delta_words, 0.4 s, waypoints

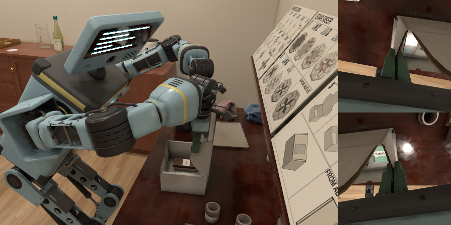R 103 478 740, -1 100 0, 1 0 -100, 2. L 126 478 945, -1 100 0, -21 0 -98, 2. Base. Camera 669, 2 43 90, 100 -4 0

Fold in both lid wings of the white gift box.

R left 13 down 9 away 10 cw 10 tipright 7 close 2 L left 16 down 8 near 7 tipnear 1 ccw 10 tipright 7 close 1 B500500500
